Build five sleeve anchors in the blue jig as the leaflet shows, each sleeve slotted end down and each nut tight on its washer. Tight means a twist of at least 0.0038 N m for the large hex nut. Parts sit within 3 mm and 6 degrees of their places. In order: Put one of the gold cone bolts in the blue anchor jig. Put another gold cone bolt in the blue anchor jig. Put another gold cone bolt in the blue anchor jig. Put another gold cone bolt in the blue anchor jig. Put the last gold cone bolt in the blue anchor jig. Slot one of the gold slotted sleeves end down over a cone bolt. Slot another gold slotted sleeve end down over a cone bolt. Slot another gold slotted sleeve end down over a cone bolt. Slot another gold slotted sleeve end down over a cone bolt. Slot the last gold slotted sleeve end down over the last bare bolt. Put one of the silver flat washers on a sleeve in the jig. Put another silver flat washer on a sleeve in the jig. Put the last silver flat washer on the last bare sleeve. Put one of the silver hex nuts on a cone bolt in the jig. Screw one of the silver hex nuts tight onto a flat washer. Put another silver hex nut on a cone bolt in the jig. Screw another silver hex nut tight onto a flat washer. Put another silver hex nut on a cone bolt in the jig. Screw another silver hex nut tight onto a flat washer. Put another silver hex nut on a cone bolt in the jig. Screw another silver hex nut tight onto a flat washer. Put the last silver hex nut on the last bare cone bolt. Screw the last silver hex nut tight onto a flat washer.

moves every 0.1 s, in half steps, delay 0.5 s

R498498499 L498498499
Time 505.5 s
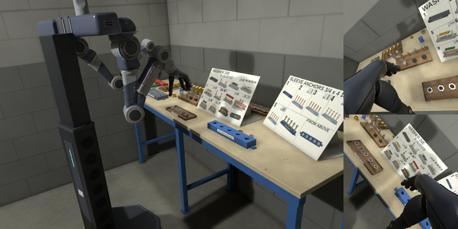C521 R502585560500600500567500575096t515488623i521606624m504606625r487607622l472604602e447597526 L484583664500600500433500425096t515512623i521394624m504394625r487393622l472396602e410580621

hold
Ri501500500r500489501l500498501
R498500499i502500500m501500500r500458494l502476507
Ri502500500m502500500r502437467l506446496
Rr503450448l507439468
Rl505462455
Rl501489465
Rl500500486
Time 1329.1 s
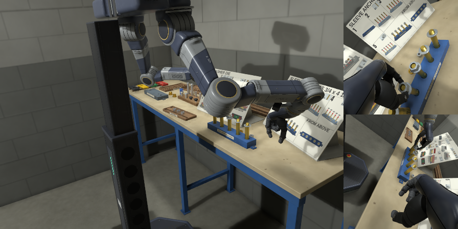C521 R592612465500600500465500594023t516520624i515573625m507543574r490541566l478539560e532554422 L558618559500600501403500526009t515470624i516436625m506457568r490460560l479460554e465567606

L498502500499582502500m500499498r499499499l500499499
L498500500499586502500
L498500499498586500500
L498500499500586500500t502489498m500499500r500498499
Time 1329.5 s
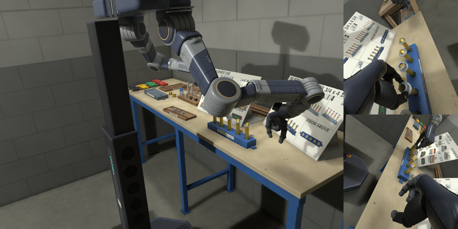C521 R592612465500600500465501594023t516520624i515573625m507543574r490541566l478539560e532554422 L558618560500600501431499572009t515470624i516437625m506457565r490459558l479459552e474555618

L496500499500586502500e587468449
L495500497500584502500
L496500499500576502500
L496500499500566502500
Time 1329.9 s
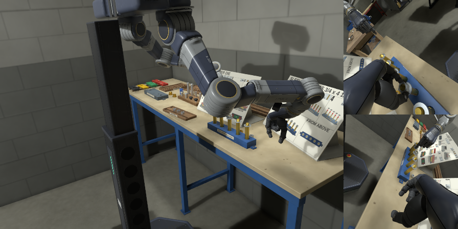C521 R592612465500600500465500594023t516520624i515573625m507543574r490541566l478539560e532554422 L558618560500600501486500599009t515470624i516437625m506456563r490458557l478458551e487549616

L496500499500554502500
L496500499500544502500t501491497i501509497
L496500499502528500500t500496499i500504499
L494500499502512500500t500501500i500499500
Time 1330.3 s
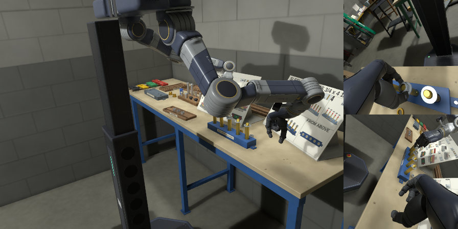C521 R592613465500600500465500594023t516520624i515573625m507543574r490541566l478539560e532554422 L558618560501600500547500588009t515470624i516437625m506455563r490457556l478458551e504544606

Lt500502500i500498500
Lt500503500i500497500
Lt500504500i500496500
Lt500509500i500491500m500501504r500502504l500502502
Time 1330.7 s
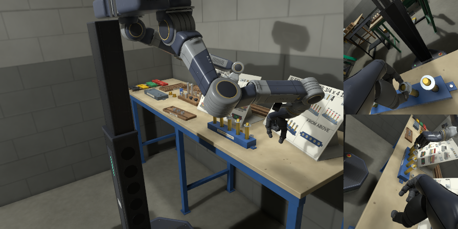C521 R592612465500600500465500594023t516520624i515573625m507543574r490541566l478539560e532555422 L558618560500600500576500564009t516470624i516436625m506455563r490457556l478458551e513540594

Lm500500506r500501503l501502503
Lm500500506r500502507l501502506
Lm500500506
L496498501500498500500m500501505r500500504
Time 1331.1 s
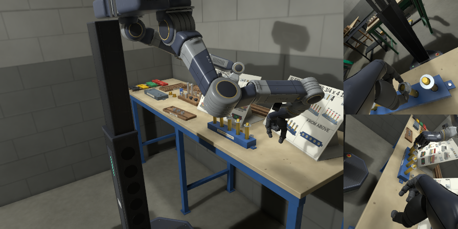C521 R592612465500600500465500594023t516520624i515573625m507543574r490541566l478539560e532555422 L558618560500600500578500562014t515473624i515433625m506455563r490457556l478458551e514540593

L496498501500478500500m500501504r500500502l500500502e492498516
L496498501500452500500r500500502l500500502
L496498501500430500500
L496498501500416498500e434528569
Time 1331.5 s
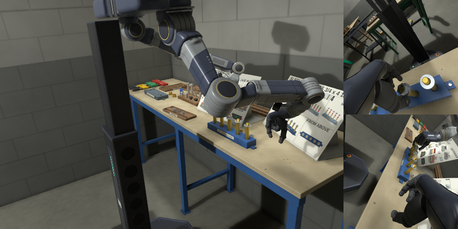C521 R592612465500600500465500594023t516520624i515573625m507543574r490541566l478539560e532555422 L558618560500600500578500562026t515481624i515425625m506455569r490459562l479461556e514540593

L496498501500410498500r500501501
L496498501500406500500e415530557
L498498500500404500500
L498498500500402498500e418522538
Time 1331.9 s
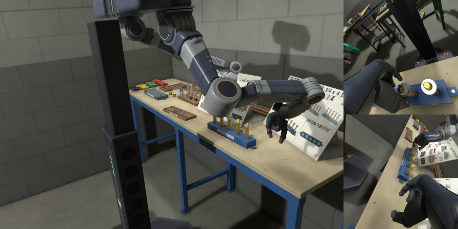C521 R592613465500600500465500594023t516520624i515573625m507543574r490541566l478539560e532554422 L558618559499600501554500584026t515481624i515425625m506456574r490459565l479461559e507542602

L496500499500408498500e423526522
L496500499500416500500e433536503
L498498499500418500500
L498498500500420498500
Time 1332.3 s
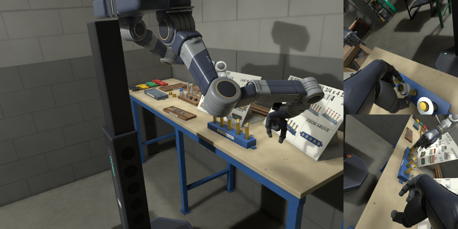C521 R592612465500600500465500594023t516520624i515573625m507543574r490541566l478539560e532555422 L558618560499600501494499600026t515481624i515425625m506456574r490460566l479461559e494547612

L498500500500420498500
L498500500500416500500
L500498502502412500500
L499500502502408501500
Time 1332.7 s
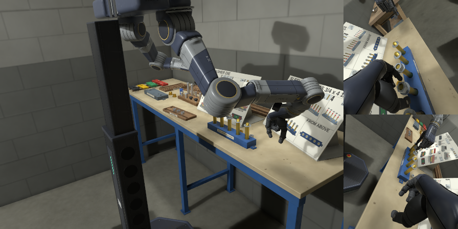C521 R592612465500600500465500594023t516520624i515573625m507543574r490541566l478539560e532555422 L558618560499600501427499568026t515481624i515425625m506456574r490460566l479461559e474556617

L497504503502404501500
L495504503502410501500t500499500i500501500e531520437
L494504501502420501500t500494499i500506499m500500499r500499499l500500499
L497502503502444500500t500496500i500504500m500500501r500499500l500500501
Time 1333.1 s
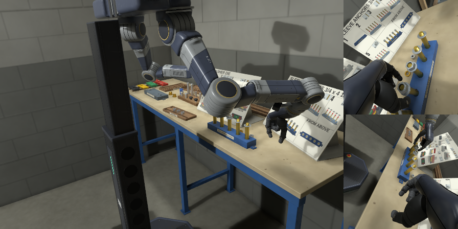C521 R592612465500600500465500594023t516520624i515573625m507543574r490541566l478539560e532555422 L558618559500600499402500520026t515481624i515425625m506456574r490460566l479461559e466566608

L496502501502476500500m499500500l500500501
Lt500494499i500505499m500500498r500500498l500500499
Lt500499500i500502500m499500500r500501500l500500499
L496498501500500502500t500495499i500506499m500500499r500500499l500500499
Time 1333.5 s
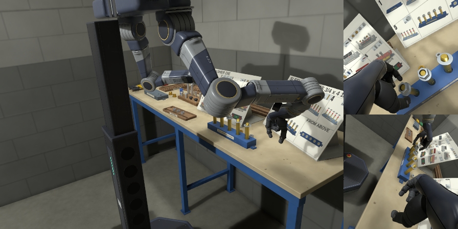C521 R592612465500600500465500594023t516520624i515573625m507543574r490541566l478539560e532555422 L558618559500600499412500453025t515481624i515425625m506456574r490460566l479461559e466576589

Lt500503501i500497501m500500502r500500501l500500501
L498500500500500500500t500498501i500502501r500500501
Lt500498501i500502501
Lt500496500i500505500
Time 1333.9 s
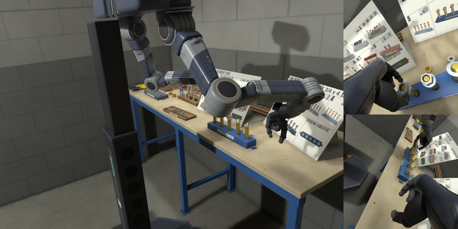C521 R592612465500600500465501594023t516520624i515573625m507543574r490541566l478539560e532555422 L558618560500600500422501438016t515475624i516431625m506456573r490459565l479461559e471576586

Lt500495500i500507500
Lt500495500i500506500
Lt500499500i500503499
Lt500495498i500506497m500500499r500500499l500500499
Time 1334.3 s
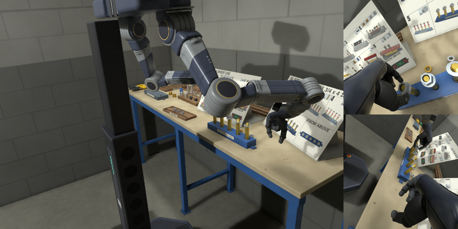C521 R592613465500600500465500594023t516520624i515573625m507543574r490541566l478539560e532555422 L558618559500600500422500438014t515474624i516433626m506457574r490460566l478461560e471576586

Lt500490497i501510496m500500497r500500497l501500497
L496500501500504500500t501488496i502511496
L496500501500522500500t501488497i502511497m500500497r500500497l501499497
L496500501500540500500m500500497r500500497l501500498e470502513
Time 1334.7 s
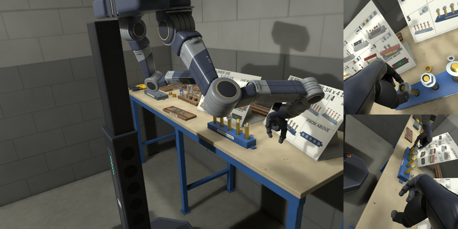C521 R592612465500600500465500594023t516520624i515573625m507543574r490541566l478539560e532555422 L558618559500600500422500438010t515471625i515436627m506457574r490460566l478461560e471576586

L496500501500556500500m500500497l500500498
L496500501498570500500m500500497r500500497l500500498e465494533
L496500501498578500500
L499500502500584500500m500500497r500499497l500499498e500464580
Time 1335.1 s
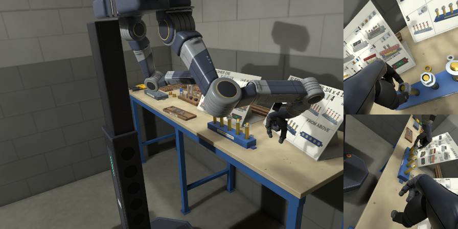C521 R592613465500600500465500594023t516520624i515573625m507543574r490541566l478539560e532555422 L558618559500600501419500441009t515471624i516437625m506456572r490460563l479461557e471576586

L498500500500586500500
L496502501498586500500m500500497r500499498l500499498
L494500501498584500500
L495500503499582502500m500499497r500499499
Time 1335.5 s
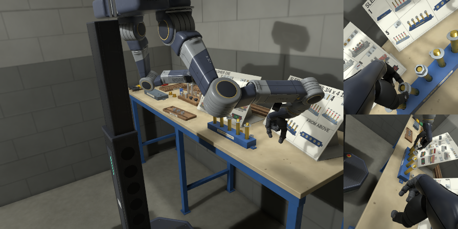C521 R592612465500600500465500594023t516520624i515573625m507543574r490541566l478539560e532555422 L558618559499600501400499491009t515471624i516437625m506456568r490460560l479460554e462574594

L499502502499582502500
L500502500498582500500
L498500500500584500500r499499499l500499499
L496500501500588500500
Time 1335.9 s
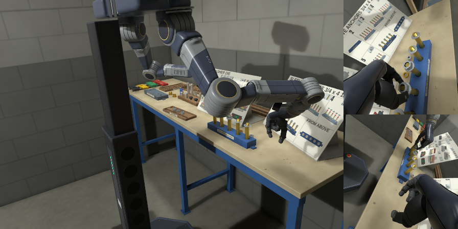C521 R592612465500600500465500594023t516520624i515573625m507543574r490541566l478539560e532555422 L558618559500600501412499547009t515471624i516437625m506456565r490459557l479459552e467565609

L496500499499588502500
L498500499499586502500e587470457
L498500499500586502500
L498500499500584502500
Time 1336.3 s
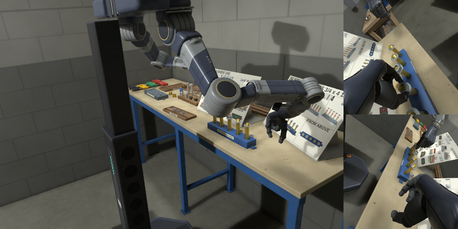C521 R592612465500600500465501594023t516520624i515573625m507543574r490541566l478539560e532555422 L558618560500600501456499590009t515470624i516437625m506455563r490458557l479459552e479552617

L496500499500574502500
L496500499500564502500
L496500499500554500500e547478448
L496500499500544500500t501491498i501509498r500499500
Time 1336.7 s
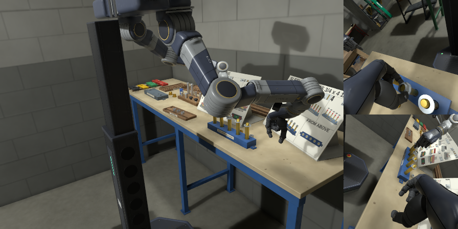C521 R592612465500600500465501594023t516520624i515573625m507543574r490541566l478539560e532555422 L558618560500600500520500598009t515470624i516437625m506455563r490458556l478458551e495547611

L496500499502526501500t500497499i500503499
Lt500501500i500499500r500501500
Lt500502500i500498500r500501500
Lt500503500i500497500
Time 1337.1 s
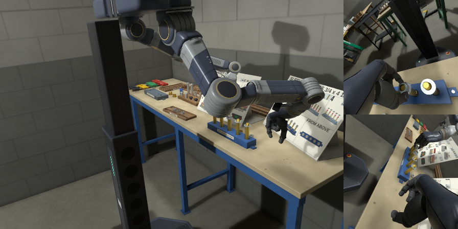C521 R592613465500600500465500594023t516520624i515573625m507543574r490541566l478539560e532555422 L558618560500600500567500574009t515470624i516437625m506455563r490458556l478458551e509542599

Lt500504500i500496500
Lt500509500i500491500m500501505r500502502l500501501
Lm500502507r500501506l501502505
Lm500501509r500501506l500502504
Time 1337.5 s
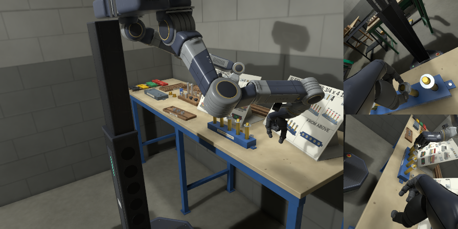C521 R592613465500600500465500594023t516520624i515573625m507543574r490541566l478539560e532555422 L558619560500600500578500563011t515472624i515435625m506455563r490458556l478458551e514540593

Ll501502506
L496498501500498500500m500499504r500500502
L496498501500476500500r500500502l500500504
L496498501500450498500r500500502l500500502
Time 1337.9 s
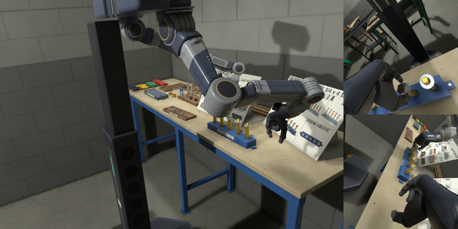C521 R592612465500600500465500594023t516520624i515573625m507543574r490541566l478539560e532555422 L558619560500600501578500563021t515478624i515428625m506456565r490459557l478459551e514540593

L497498503500428498500m500500501r500500502e447520564
L497498503500416500500r500500502
L494498501500410500500
L496498499500406498500e412532555
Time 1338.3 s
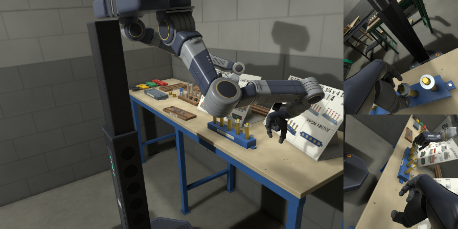C521 R592612465500600500465500594023t516520624i515573625m507543574r490541566l478539560e532555422 L558619559500600501576500565026t515482624i515425625m506456573r490460563l479461558e514540593

L498498499500402498500
L498498499500402498500e418524536
L498498500500410498500
L498498500500418500500
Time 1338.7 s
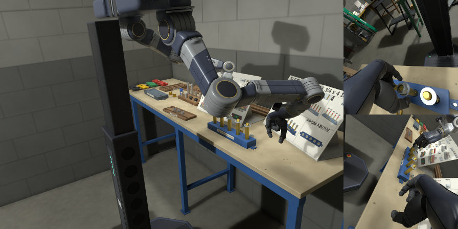C521 R592612465500600500465500594023t516520624i515573625m507543574r490541566l478539560e532555422 L558619560499600501529499596026t515482624i515425625m506456574r490460565l479461559e503544606

L498500499498422500500
L498500499498424499500
L498498499500424498500
L498498500502418500500
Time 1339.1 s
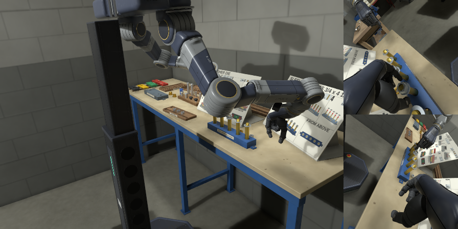C521 R592613465500600500465500594023t516520624i515573625m507543574r490541566l478539560e532554422 L558619560500600501457499590026t515482624i515425625m506456574r490460566l479461559e484551616

L499500502502412500500
L499500502502408500500
L497502503502404501500e505546408
L497502503502408501500t501499500i500501500
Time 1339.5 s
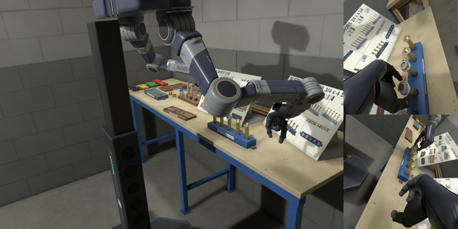C521 R592612465500600500465500594023t516520624i515573625m507543574r490541566l478539560e532554422 L558618559500600500414500551026t515482624i515425625m506456574r490460566l479461559e472556617

L497502503502418501500t501494499i500506499m500500499r500500499l500500499
L495502503502442501500t500497500i499503500m499500500r500500501l501500500
L495502503502474500500t500498500i500502500m499500500r500500501
Lt500495499i500505499m500500499r500500499l500500499
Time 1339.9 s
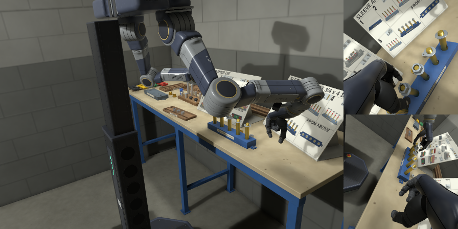C521 R592612465500600500465500594023t516520624i515573625m507543574r490541566l478539560e532554422 L558618559500600499401500486026t515482624i515425625m506456574r490460566l479461559e464572598

Lt500500501i500501500m500500501r500500499l499500500
Lt500496500i500505500m500500499r500500499l500500499
Lt500501500i500499500m500500501r500500501l500500501
Lt500497500i500502500
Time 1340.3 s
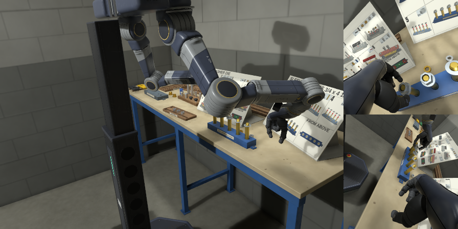C521 R592613465500600500465500594023t516520624i515573625m507543574r490541566l478539560e532554422 L558618559500600500421500439021t515478624i515428625m506456574r490460566l479461559e471575587

L498498500t500497500i500503500
hold
Lt500496500i500504500
Li500504500
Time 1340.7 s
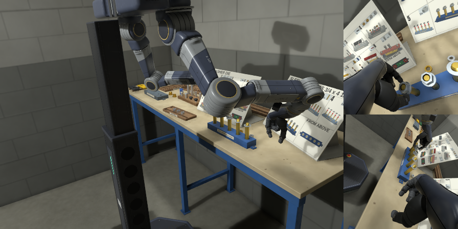C521 R592612465500600500465500594023t516520624i515573625m507543574r490541566l478539560e532554422 L558618560500600501421501438016t515475624i515432625m506457573r490460565l479461559e471575587

Lt500497500i500504500
L498500500500502500500i500503499
L498502500500514500500t501489497i502511497m500500498r500500498l500499498e494498512
L496502501500532500500t502481493i503519493m500500497r500500497l501500497
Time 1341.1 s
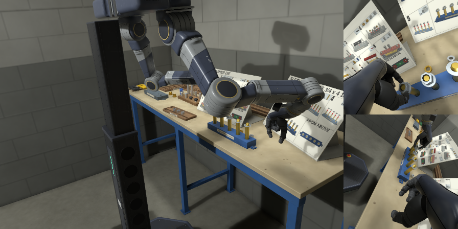C521 R592612465500600500465500594023t516520624i515573625m507543574r490541566l478539560e532554422 L558618560500600501421500438012t515472624i516434625m506457574r490460566l478461560e471575587

L494502501500548500500t502478492i503520492m500500497l501499497
L496502501498560500500i503521492m500500497r500500497l501499497
L496502501498566500500m500500497r500500497e477486544
L496502501500568500500m500500497l500500498
L496502501500568500500m500500497r500500497l500500498
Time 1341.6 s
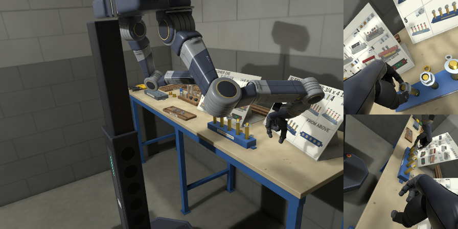C521 R592613465500600500465500594023t516520624i515573625m507543574r490541566l478539560e532554422 L558618560500600501417501445009t516470624i516436625m506457573r490460565l478461559e470575588

L498502500500568502500
L496504501500568502500t501479493m500500497r500499497l500499498
L496504499499568502500
L494504499499568502500m500500497r500499498l500499498
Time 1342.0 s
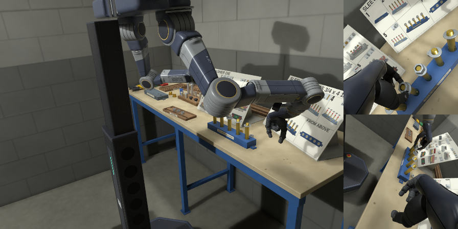C521 R592612465500600500465500594023t516520624i515573625m507543574r490541566l478539560e532554422 L558619559500600500401500488008t516469624i516437625m506456569r490460561l479460555e463574594

L494506501498568500500
L496506501500566500500m500499498r500499499
L496506501500568502500
L496506499500570502500t497479493r500499499
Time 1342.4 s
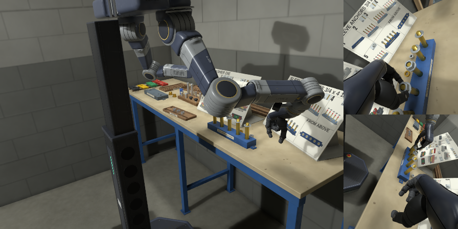C521 R592612465500600500465500594023t516520624i515573625m507543574r490541566l479539560e532554422 L558619560500600501408500539008t517469624i516437625m506456566r490459558l479459553e467565609

L495506497499570502500
L496506499499570502500
L496506499500570502500e565482470
L494506499500568502500
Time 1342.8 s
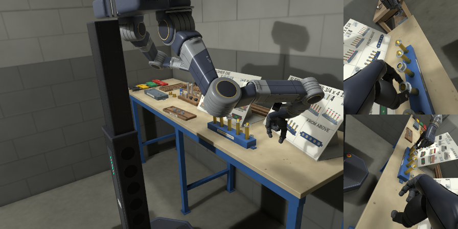C521 R592612465500600500465501594023t516520624i515573625m507543574r490541566l479539560e532554422 L558619560501600501438500579008t519469624i515437625m506456563r490458557l479459551e477552619

L494506499500566502500
L494506499500556502500
L494506499500544502500
L494506499502526501500
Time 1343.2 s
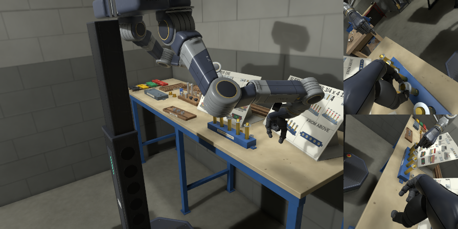C521 R592612465500600500465500594023t516520624i515573625m507543574r490541566l479539560e532554422 L558619560501600500486500599008t517469624i515437625m506455563r490458556l479458551e487549615

hold
hold
L492502500
L494500499t498484495i503516495
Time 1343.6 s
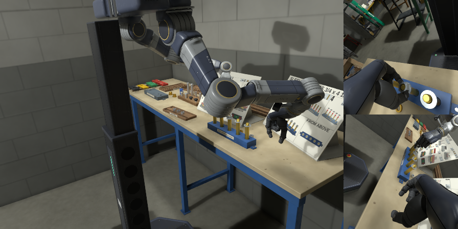C521 R592613465500600500465500594023t516520624i515573625m507543574r490541566l479539560e532555422 L558619560500600499533500594008t517469624i515437625m506455563r490457556l479458551e502545607

Lt500495499i501506499
Lt501501500i500499500
Lt501502500i500498500
Lt500503500i500497500
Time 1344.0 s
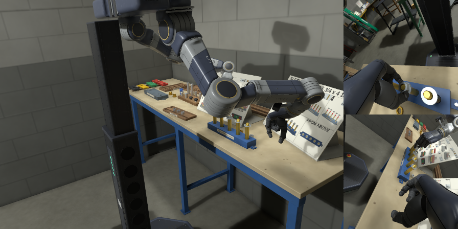C521 R592612465500600500465500594023t516520624i515573625m507543574r490541566l479539560e532555422 L558618560500600500536500593008t516469624i515437625m506455563r490457556l479458551e503544606

Lt500504500i500496500
Lt499507500i500493500m500501505r500501504l500501504
L496498499i500495500m500502507r500501505
Lt499504500m500501509r500501505l500501505
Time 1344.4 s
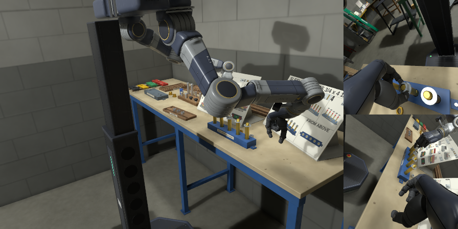C521 R592612465500600500465500594023t516520624i515573625m507543574r490541566l479539560e532555422 L558618560500600500537500593011t517471624i515435625m506455563r490457556l479458551e503544606

Li500499500m500500506r500501506l500501504
Lm500499504r500501505l500501504
L496494501e505492503
L496490501
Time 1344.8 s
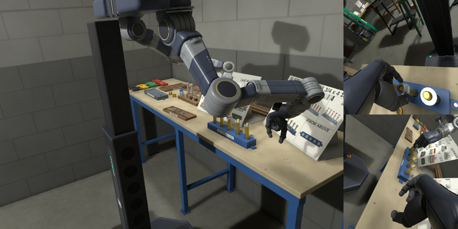C521 R592612465500600500465500594023t516520624i515573625m507543574r490541566l479539560e532555422 L558619560500600501537500593019t516477624i515429625m506456565r490458558l479459553e503544606

L499482502m500500501
L497476503500498500500
L493474506500496500500
L489474513500492500500
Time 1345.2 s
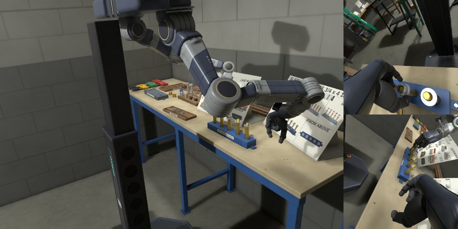C521 R592612465500600500465500594023t516520624i515573625m507543574r490541566l479539560e532555422 L558619559500600501537500593022t516479624i515427625m506457573r490460565l479461559e503544606

L482476521500486500500
L478482528500480500500
L473488533500474500500e451502538
L468494540500470500500
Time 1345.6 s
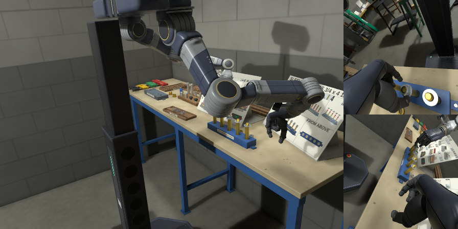C521 R592612465500600500465500594023t516520624i515573625m507543574r490541566l479539560e532555422 L558615560500600501536500593022t516479624i515427625m506457574r490460565l479461559e502543608

L467496543498468500500
L467498543498468500500
L467498545500468500500e435504528
L467498545500468500500
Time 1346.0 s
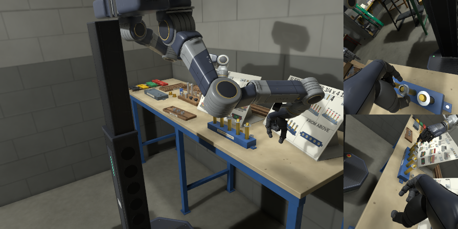C521 R592612465500600500465500594023t516520624i515573625m507543574r490541566l479539560e532555422 L554610565500600501524499597022t516479624i515427625m506457574r490460565l479461559e496542614

L467496545500468500500
L467496543500468500500
L467498543500466500500
L467498543500466500500e434502507
